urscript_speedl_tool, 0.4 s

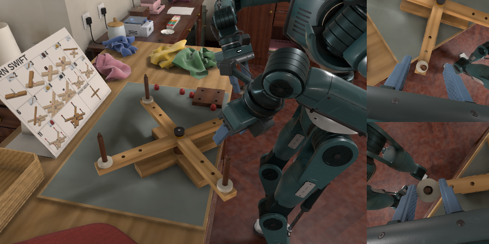R 179 456 797, 28 86 -42, -83 0 -56, 37. L 98 391 490, -27 87 40, 83 0 56, 54. Base. Camera 645, 0 59 80, 100 0 0

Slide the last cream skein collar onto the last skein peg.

speedl(in_tool([-0.072, 0.002, 0.123, 0.00, 0.00, 0.00]), a=5) # right
rq_move(255) # right
speedl(in_tool([0.000, 0.000, 0.000, 0.00, 0.00, 0.00]), a=5) # left
rq_move(130) # left
set_base([0.000, 0.000, 0.000])
